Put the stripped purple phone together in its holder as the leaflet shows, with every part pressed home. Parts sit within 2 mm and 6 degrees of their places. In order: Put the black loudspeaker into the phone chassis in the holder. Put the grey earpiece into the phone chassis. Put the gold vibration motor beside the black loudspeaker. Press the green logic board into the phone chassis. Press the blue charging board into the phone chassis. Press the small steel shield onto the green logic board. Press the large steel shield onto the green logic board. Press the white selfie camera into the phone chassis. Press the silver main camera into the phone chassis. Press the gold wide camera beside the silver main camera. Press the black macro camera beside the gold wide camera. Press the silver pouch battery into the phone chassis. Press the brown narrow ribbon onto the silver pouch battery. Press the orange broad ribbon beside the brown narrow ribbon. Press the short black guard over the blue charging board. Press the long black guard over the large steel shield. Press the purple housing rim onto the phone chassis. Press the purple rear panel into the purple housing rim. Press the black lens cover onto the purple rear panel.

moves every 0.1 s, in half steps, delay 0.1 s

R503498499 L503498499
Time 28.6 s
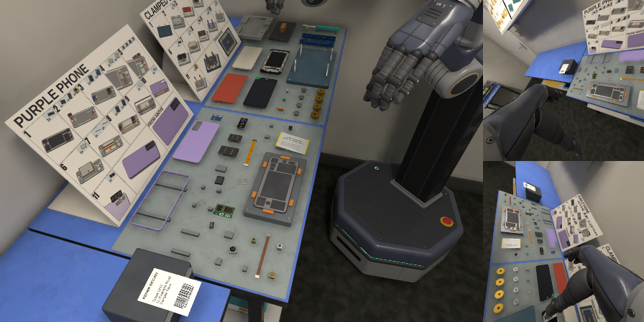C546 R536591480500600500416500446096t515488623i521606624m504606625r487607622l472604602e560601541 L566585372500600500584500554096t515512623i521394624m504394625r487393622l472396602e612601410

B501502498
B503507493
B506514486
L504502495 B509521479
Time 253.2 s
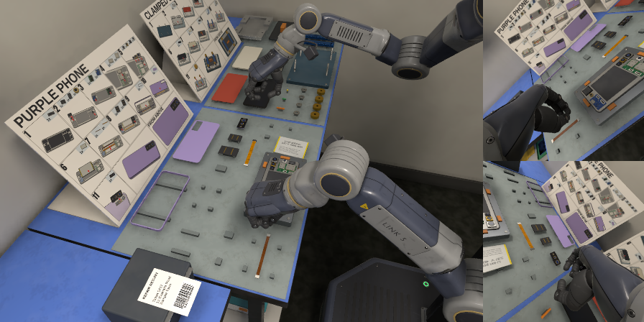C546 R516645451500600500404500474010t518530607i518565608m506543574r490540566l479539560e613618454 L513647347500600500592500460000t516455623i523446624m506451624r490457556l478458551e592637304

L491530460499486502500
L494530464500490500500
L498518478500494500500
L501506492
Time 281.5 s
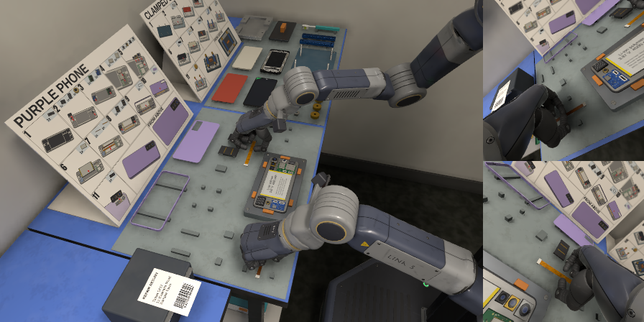C546 R506663417500600500403500526006t518532606i518562608m506543574r490540566l478539560e604627437 L510663337500600500596500472000t518461606i520450608m507456564r490459558l478459552e602637300

hold
R503496499t500505500i500495500e500496506
R503496497
R503498499i501495500
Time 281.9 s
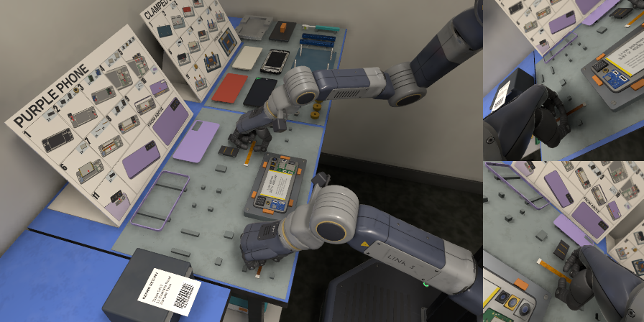C546 R506662417500600500403500526003t518534607i518560608m506543574r490540566l478539560e604627437 L510663337500600500596500472000t518461606i520450608m507455564r490459558l478459552e602637300

Ri501495500 Lt500496498r500499499
Ri501495500
Rt500501500i500495500
Rt500498499i500499499
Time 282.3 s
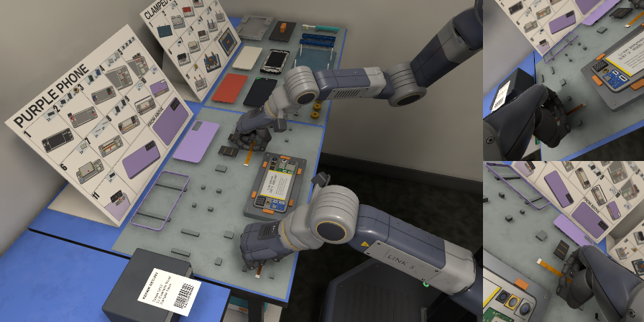C546 R506662417500600500403500526000t518537607i519555608m506543574r490540566l478539560e604627438 L510663337500600500596500472000t518461606i520450608m507455564r490458557l478459552e602637300

Rt500501498i500498498m500500498r500501498l501500498
Ri501498498m500500497r500500497
Rt500503499i500497499m500500497r500500497l501500497
R503498499m500500497r500500497
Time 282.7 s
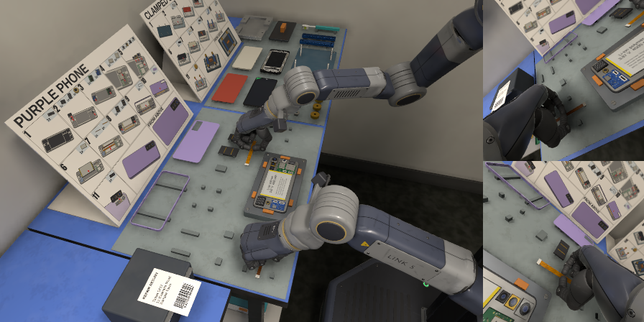C546 R506662417500600500403500526000t517536606i519554607m506544572r490540564l479539558e604627438 L510663337500600500596500472000t518461606i520450608m507455564r490458557l478459552e602637300

R503494499t500503499i500497499m500500497r500500497l500500497
R503488499t501504498i501496498m500500497r500500497
R502484501m500500497r500500497l500500498
R502480501m500500497l500501498
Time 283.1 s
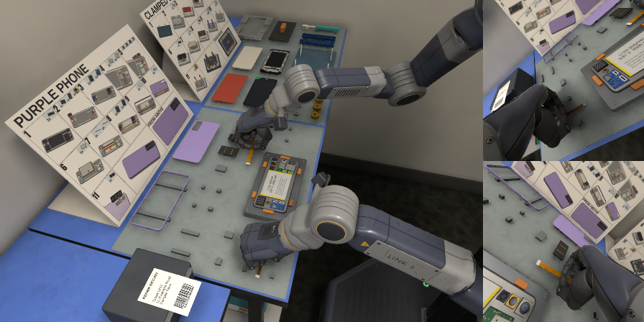C546 R506661417500600500404500526000t517537606i519553607m507544569r490540561l479540555e604627438 L510663337500600500596500472000t518461606i520450608m507455564r490458557l478459552e602637300

R501478498
R499476497t500504499m500501498r500501498l500501498
R500472500
R502470501i500498499m500501498r500501499l500501499
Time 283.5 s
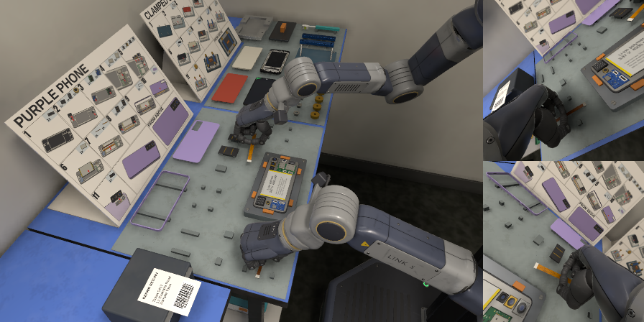C546 R506656417500600500403500526000t518539605i520551607m507544566r490541558l478541553e602626439 L510663337500600500596500472000t518461606i520450608m507455564r490458557l478459552e602637300

R501470498i500497499r499502499
R501470498
R503472499t500502499
R503478499t500503499
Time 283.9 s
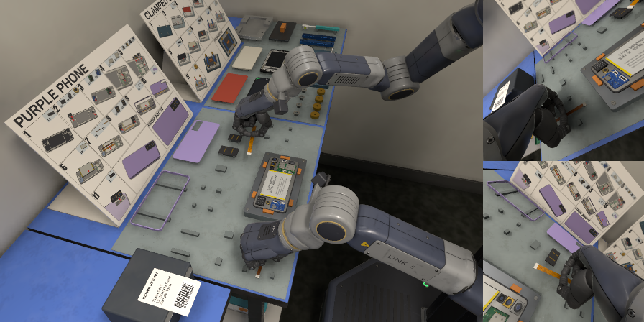C546 R506650417500600500403500526000t518539605i519551607m507545564r490542557l478542552e600624440 L510663337500600500596500472000t518461606i520450608m507455564r490458557l478459552e602637300

R503486499e494492511
R503490499
Ri501497498
hold
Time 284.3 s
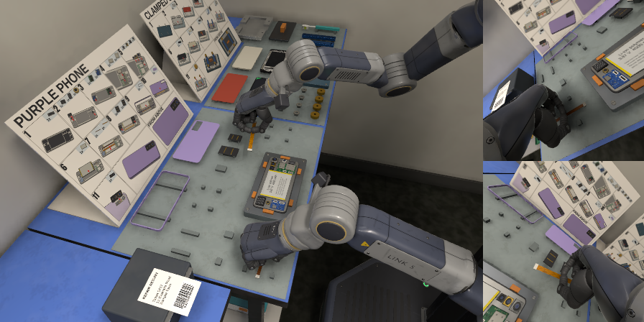C546 R506647417500600500403500526000t517539605i519551607m507545564r490542557l478542552e598623442 L510663337501600500596499472000t518461606i520450608m507455564r490458557l478459552e602637300

hold
L503498499
L503494499
L501492498
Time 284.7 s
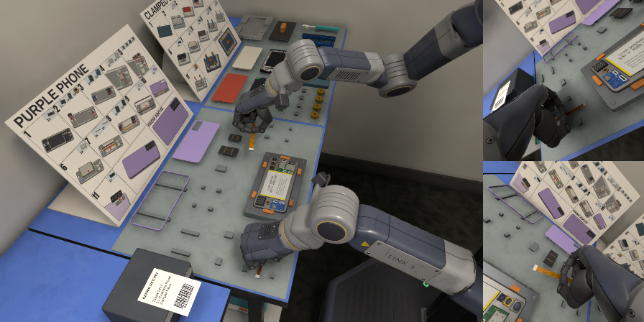C546 R506647417500600500403500526000t518540605i520551607m507545564r490542557l478542552e598623442 L510662337501600500596499472000t518461606i520450608m507455564r490458557l478459552e602637300

L500490500
L500488500
L502486501
L502484501
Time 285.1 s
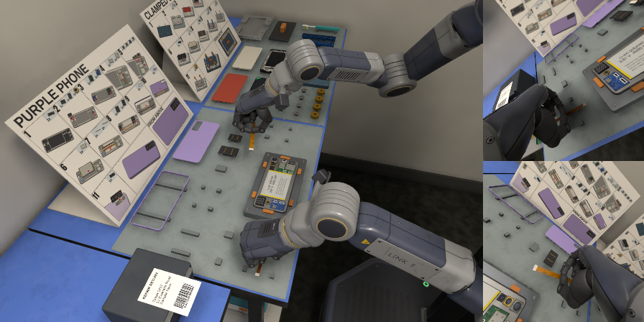C546 R506647417500600500403500526000t518540605i520551607m507545564r490542557l478542552e598623442 L510660337500600500596500472000t518461606i520450608m507455564r490458557l478459552e601637301

L502484501
L503484503
L504484506
L504484506
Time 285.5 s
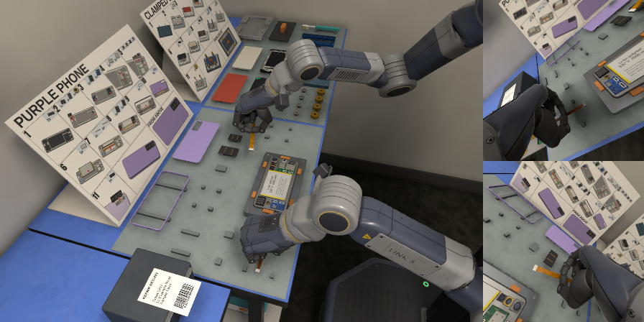C546 R506647417500600500403500526000t518540605i520551607m507545564r490542557l478542552e598623442 L510657338500600500596500472000t518461606i520450608m507455564r490458557l478459552e600637301

L503486503
L502490505
L504492506
hold
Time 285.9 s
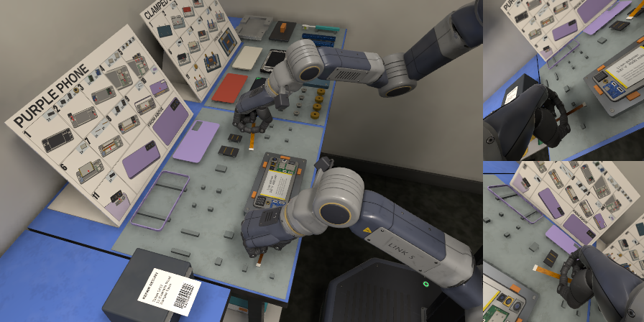C546 R506647417500600500403500526000t518540605i520551607m507545564r490542557l478542552e598623442 L510654339500600500596500472000t518461606i520450608m507455564r490458557l478459552e598637302

hold
hold
R502502501
R506508502
R508510503
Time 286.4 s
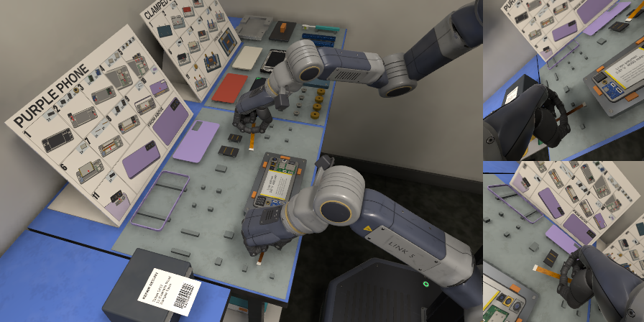C546 R506647417500600500403500526000t518540605i520551607m507545564r490542557l478542552e599623442 L511654340501600500596500472000t518461606i520450608m507455564r490458557l478459552e598637302

R506510502
R506514502
R508516503
R508516503
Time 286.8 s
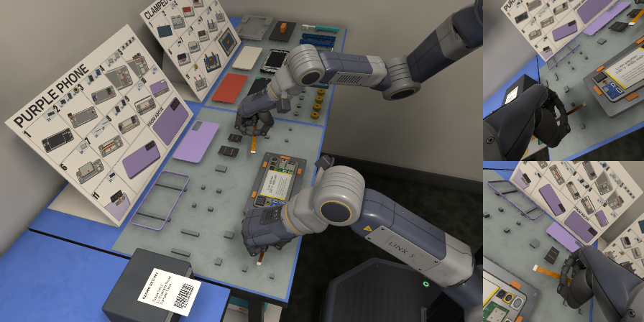C546 R507651418500600500403500526000t518540605i520551607m507545564r490542557l478542552e601624441 L511654340501600500596500472000t518461606i520450608m507455564r490458557l478459552e598637302

R508516503
R506518502
R506520502
R506518502
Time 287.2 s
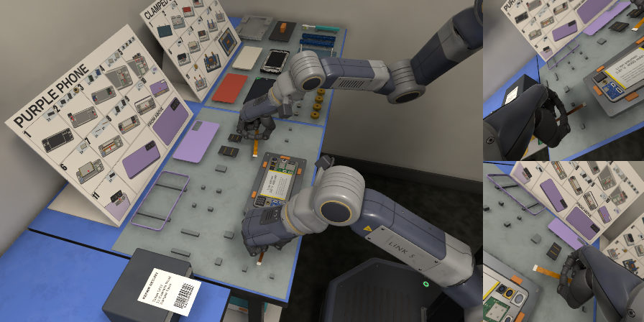C546 R508655419500600500403500526000t518540605i520551607m507545564r490542557l478542552e604626439 L511654340501600500596500472000t518461606i520450608m507455564r490458557l478459552e598637302

R506518500
R504516500
R504514501
R504514501
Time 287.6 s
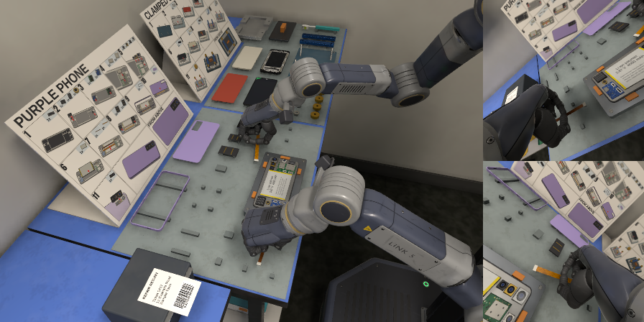C546 R509659419500600500403500526000t518540605i520551607m507545564r490542557l478542552e606628438 L511654340501600500596500472000t518461606i520450608m507455564r490458557l478459552e598637302

R502516501
R502512501
R502508501
R502504501
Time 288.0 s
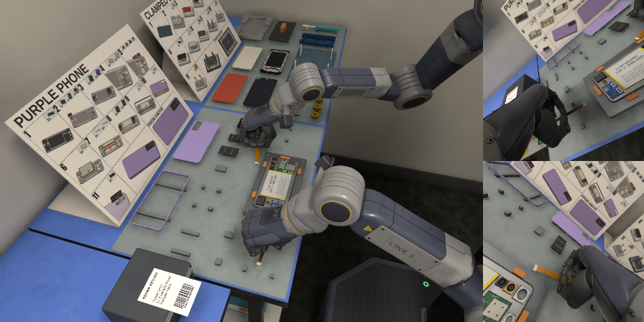C546 R509662419500600500403500526000t517540605i520551607m507545564r490542557l478542552e608629437 L511654340501600500596499472000t518461606i520450608m507455564r490458557l478459552e598637302

hold
hold
L504496512
L508494524
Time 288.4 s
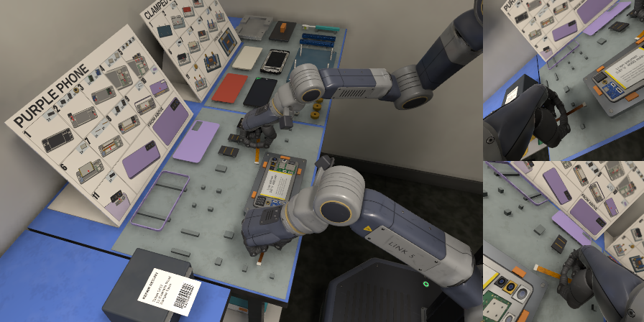C546 R509662420500600500403500526000t517540605i520551607m507545564r490542557l478542552e608629436 L511654340501600500596499472000t518461606i520450608m507455564r490458557l478459552e598637302

L510494531
L512494536
L511496538
L513498541
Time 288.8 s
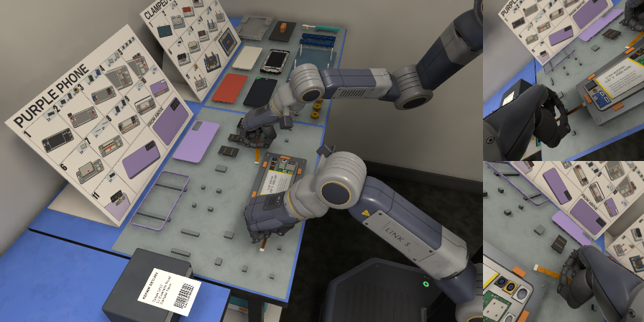C546 R509662420500600500403500526000t517540605i520551607m507545564r490542557l478542552e608629436 L513653347500600500596500472000t518461606i520450608m507455564r490458557l478459552e596637302

L514498543
L515498546
L516500549500498500500
L516500549
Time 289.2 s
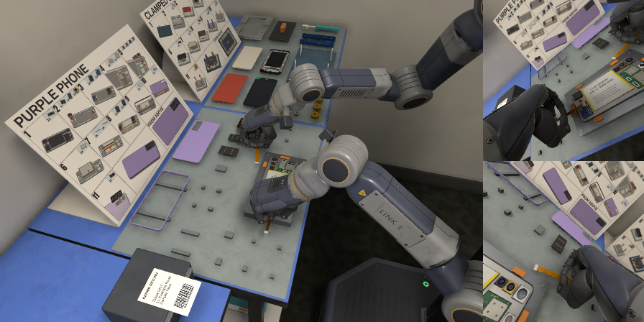C546 R509662420500600500403500526000t517540605i520551607m507545564r490542557l478542552e608629436 L515653357501600500596499472000t518461606i520450608m507455564r490458557l478459552e592637303

L514500548500498500500
L514500548500496500500
L513500545
L513502541
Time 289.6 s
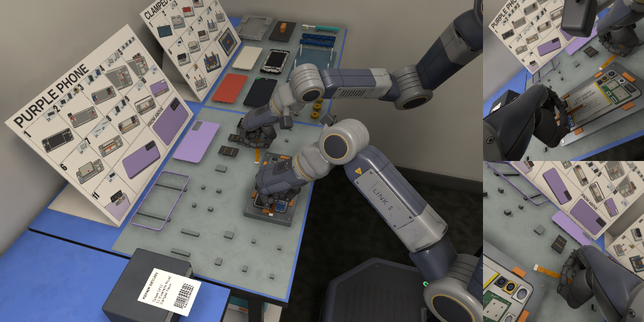C546 R509662420500600500403500526000t517540605i520551607m507545564r490542557l478542552e608629436 L518653368500600500597499475000t518461606i520450608m507455564r490458557l478459552e587637306

L511504538
L512504536
L510506531
L508506524
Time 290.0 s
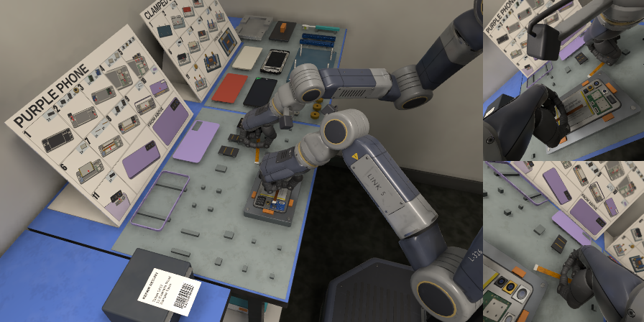C546 R509662420500600500403500526000t517540605i520551607m507545564r490542557l478542552e608629436 L520654377500600500597499475000t518461606i520450608m507455564r490458557l478459552e584637310

L506502513
hold
hold
hold
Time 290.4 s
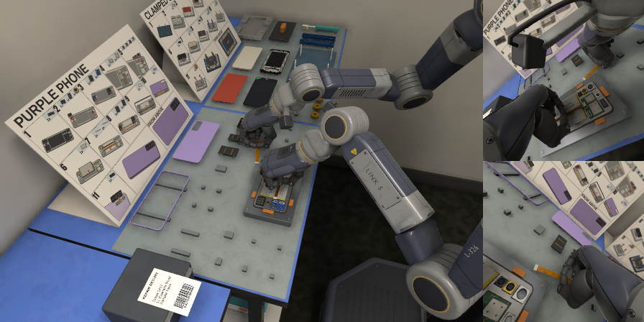C546 R509662420500600500403500526000t517540605i520551607m507545564r490542557l478542552e608629436 L521655380500600500597499475000t518461606i520450608m507455564r490458557l478459552e582637311

L501500498
L501502498
L501504496
L501506496501498503500
L501504496
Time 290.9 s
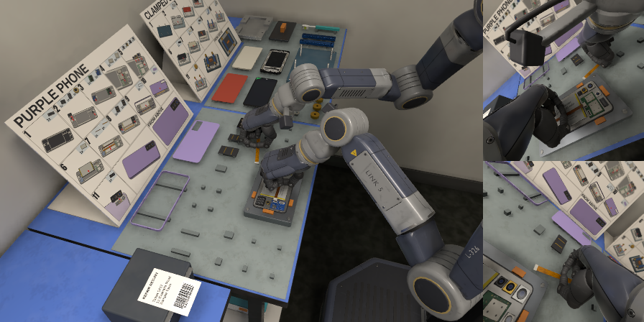C546 R509662420500600500403500526000t517540605i520551607m507545564r490542557l478542552e608629436 L521656379500600500597500475000t518461606i520450608m507455564r490458557l478459552e583637311

L503504497
hold
L501502498
hold
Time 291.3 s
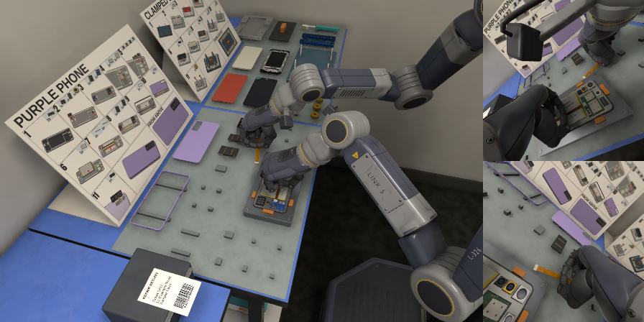C546 R509662420500600500403500526000t517540605i520551607m507545564r490542557l478542552e608629436 L521656379499600500597501475000t518461606i520450608m507455564r490458557l478459552e584637310

hold
hold
hold
hold
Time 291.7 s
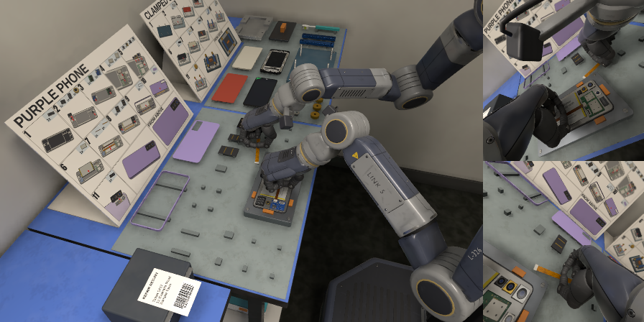C546 R509662420500600500403500526000t517540605i520551607m507545564r490542557l478542552e608629436 L521656379499600500597501475000t518461606i520450608m507455564r490458557l478459552e584637310

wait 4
L502500501
Lt500498499i500501498m500500502r500501502l501500502
Lt500502500i499495500m500500506r500503503l500501503
L501500498t500505500i499491500r500500505l501502506
L501498498t500506501i499491501m500500504r500501504
Li499492501m500500502l500501504
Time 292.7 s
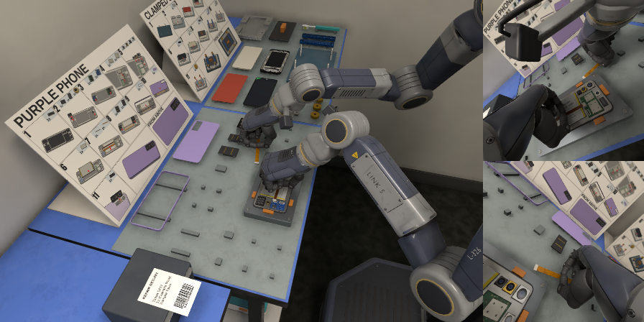C546 R509662420500600500403500526000t517540605i520551607m507545564r490542557l478542552e608629436 L521657379499600500597501475000t518463606i519446607m507456569r490460560l479460555e583637310

Li499495500m500500502r500500502
Li499496500m500501504r500500502
Li499499500r500500502l500500501
Li500502500r500500502
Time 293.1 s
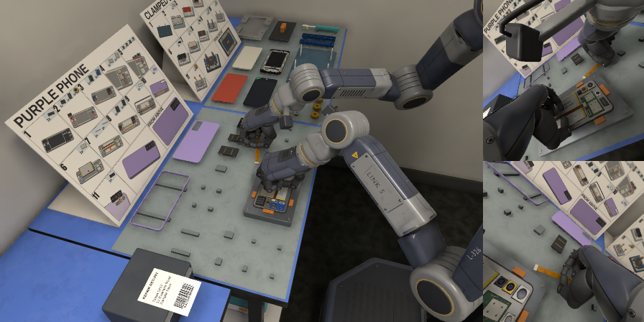C546 R509662420500600500403500526000t517540605i520551607m507545564r490542557l478542552e608629436 L521656379499600500597501475005t518467606i518437608m507456572r490460564l478461559e583637310

hold
L501496498t500499500
L501492498i500501500
L503492499
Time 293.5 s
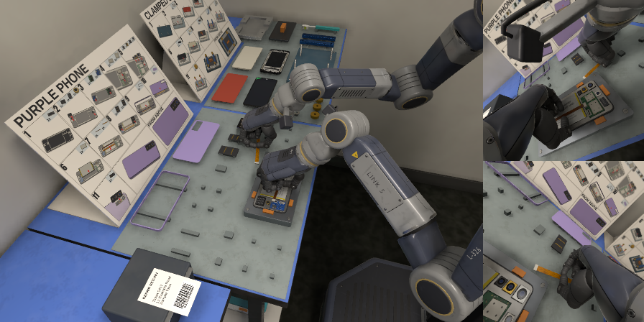C546 R509662420500600500403500526000t517540605i520551607m507545564r490542557l478542552e608629436 L521656379499600500597501475003t518466607i518439608m507457574r490460566l478461560e583637310

L503492499
hold
hold
hold
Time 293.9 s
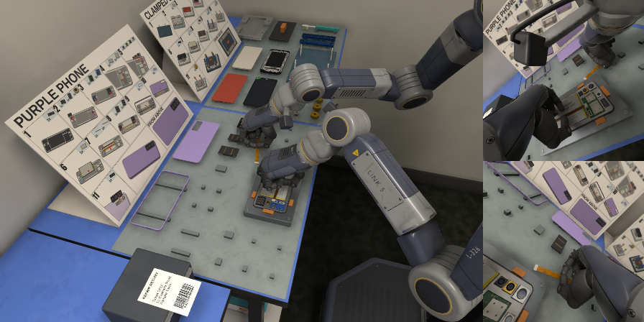C546 R509662420500600500403500526000t517540605i520551607m507545564r490542557l478542552e608629436 L521655379499600500597501475003t518466607i518439608m507457574r490460566l478461560e583637311

L500498496500502500500t500500499i500501499
L498498493500504500500t500498498i501503498m500500498r500500498l500500498
L499500491500504500500t500499500i500501500m499500500r500500501l501500500
L500500489501504498500t500499500i500502500m500500499r500500499l501500499
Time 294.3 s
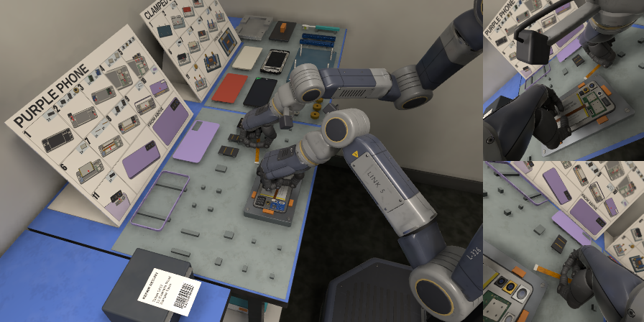C546 R509662420500600500403500526000t517540605i520551607m507545564r490542557l478542552e608629436 L521655378499600500596501474001t518465605i519441607m507457573r490460565l478461559e583637310

L499500487t500499501i500502501m500500501r500500501l500500501
L499500487500502500500t500497501i501504501
L498500489i501504500
L497500490t500497500i501505500
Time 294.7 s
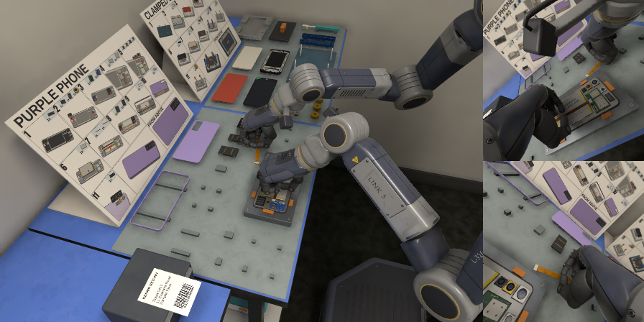C546 R509662420500600500403500526000t517540605i520551607m507545564r490542557l478542552e608629436 L520655376500600500596500471000t518463607i519444608m506457574r490460566l479461559e584637309

L499504491t500498500i500505500
L500504494t500497500
L500502496t500496500
Lt500500499i500501499
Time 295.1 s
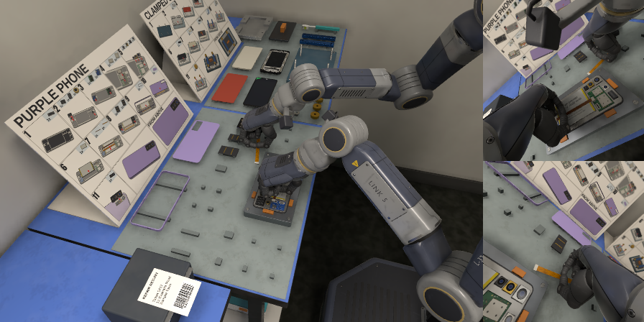C546 R509662420500600500403500526000t517540605i520551607m507545564r490542557l478542552e608629436 L519656375500600500596500471000t518461607i519448609m506457574r490460566l478461560e585637308

Lt500497498i501504498m500500499r500500499l500500499
Lt500496497i501505497m500500497r500500497l501500497
hold
Lm500500497r500500497l501499497
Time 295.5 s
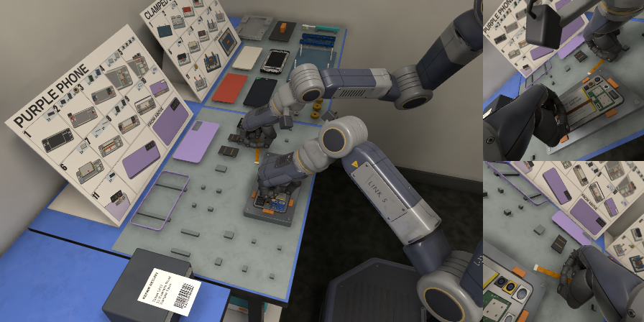C546 R509662420500600500403500526000t517540605i520551607m507545564r490542557l478542552e608629436 L519656374500600500596500472000t517460606i519449608m507457572r490460564l479461558e585637308

Lt501496498m500500497r500500497l500500498
Lm500500497r500500497l500500498
L503500499m500500497r500500497l500500498
Lm500500497l500499498
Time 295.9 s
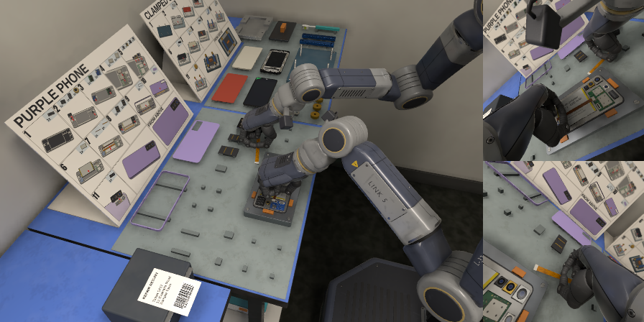C546 R509662420500600500403500526000t517540605i520551607m507545564r490542557l478542552e608629436 L519656374500600500596500472000t517460606i519449608m507457569r490460560l479461555e585637308

Lm500500497r500499498
Lm500499498l500499499
L501500498m500499498l500499499
Lr499499499
hold
L503500499
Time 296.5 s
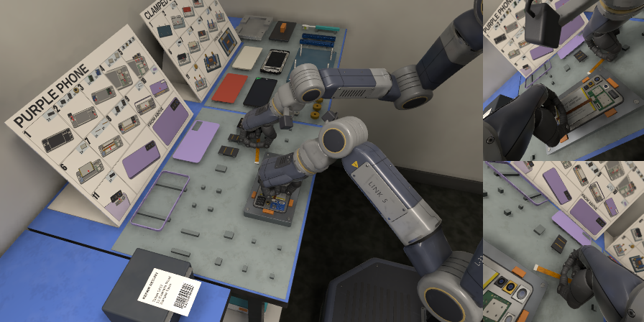C546 R509662420500600500403500526000t517540605i520551607m507545564r490542557l478542552e608629436 L519656374500600500596500472000t517460606i519449608m507456564r490458558l478459552e586637308

Lr500499499
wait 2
L500500500
hold
L501500498
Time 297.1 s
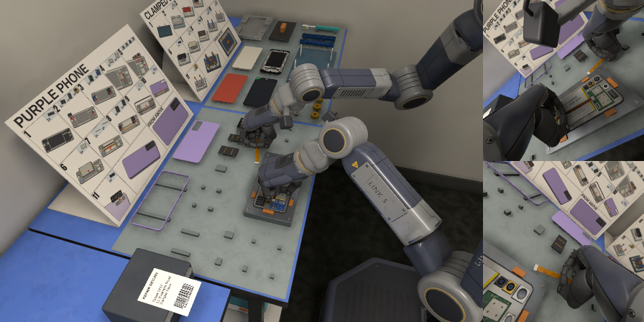C546 R509662420500600500403500526000t517540605i520551607m507545564r490542557l478542552e608629436 L519656375500600500596500472000t518460606i519449608m507456564r490457557l478459552e586637308

hold
hold
hold
L503502499
hold
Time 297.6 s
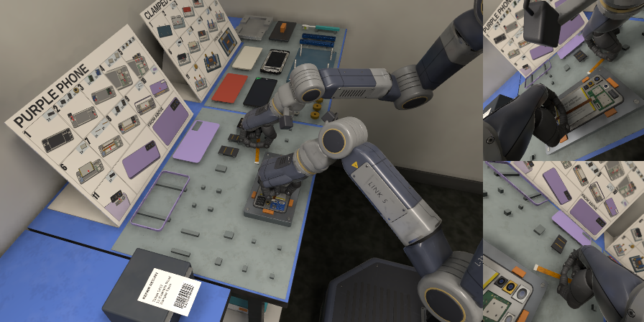C546 R509662420500600500403500526000t517540605i520551607m507545564r490542557l478542552e608629436 L519656374500600500596500472000t518460606i519449608m507456564r490457557l478459552e586637308

L503500497500498500500
L505500498500496500500
hold
L503500499500498500500
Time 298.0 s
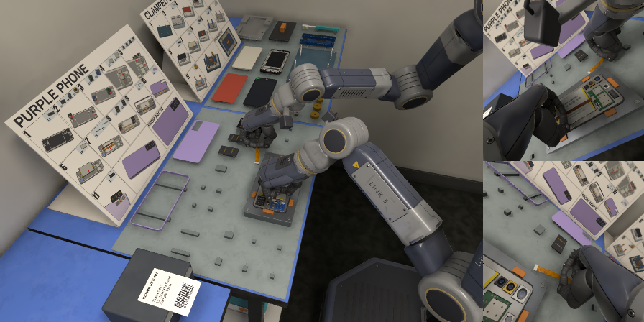C546 R509662420500600500403500526000t517540605i520551607m507545564r490542557l478542552e608629436 L520656374500600500596500473000t518460606i519449607m507456564r490457557l478459552e586637308

L503500497500496500500
hold
hold
L503500499
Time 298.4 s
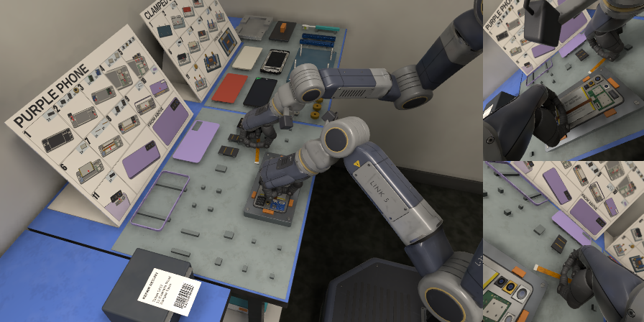C546 R509662420500600500403500526000t517540605i520551607m507545564r490542557l478542552e608629436 L520656374500600500597500475000t518460606i519449607m507456564r490457557l478459552e586637308

hold
hold
L503500499500498500500
hold
L503498499500498500500
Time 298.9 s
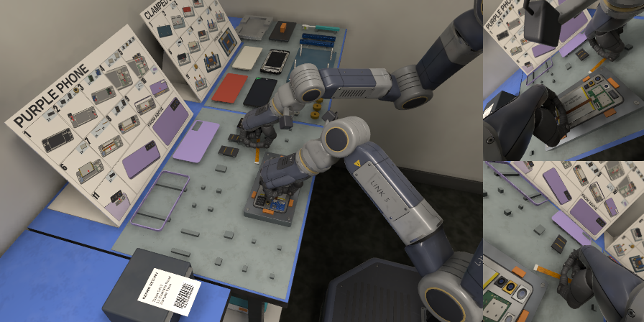C546 R509662420500600500403500526000t517540605i520551607m507545564r490542557l478542552e608629436 L520656374500600500597500476000t518460606i519449607m507456564r490457557l478459552e586637308

L503498499500498500500
L503500499500498500500
L503500499500496500500
hold
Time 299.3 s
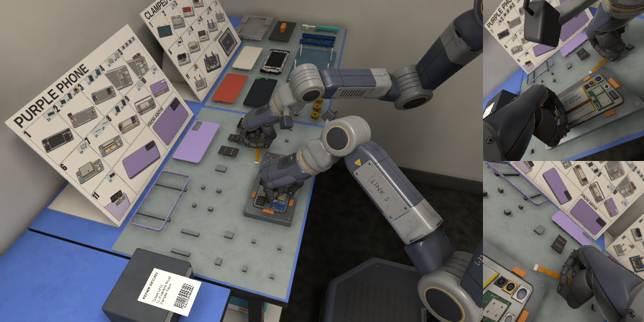C546 R509662420500600500403500526000t517540605i520551607m507545564r490542557l478542552e608629436 L521656374500600500597500478000t518460606i519449607m507456564r490457557l478459552e586637308

hold
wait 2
L501500498
hold
hold
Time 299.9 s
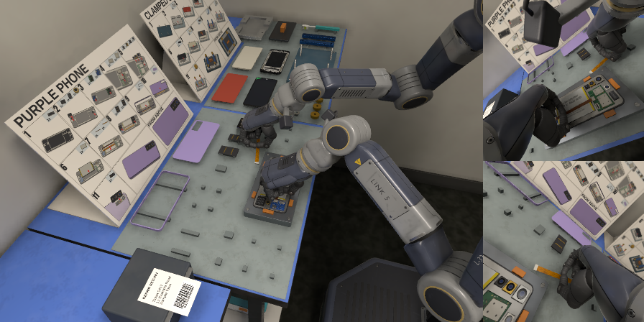C546 R509662420500600500403500526000t517540605i520551607m507545564r490542557l478542552e608629436 L521656374500600500598500478000t518460606i519449607m507456564r490457557l478459552e586637308

hold
hold
L500502500
L500506500
L501506498
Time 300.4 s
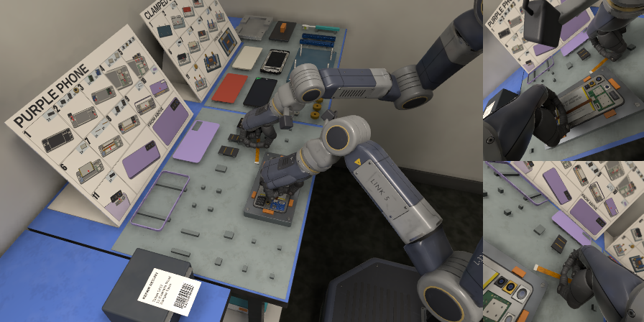C546 R509662420500600500403500526000t517540605i520551607m507545564r490542557l478542552e608629436 L520656374500600500598500479000t518460606i519450607m507456564r490457557l478459552e586637308

L503508499
hold
L503508499
hold
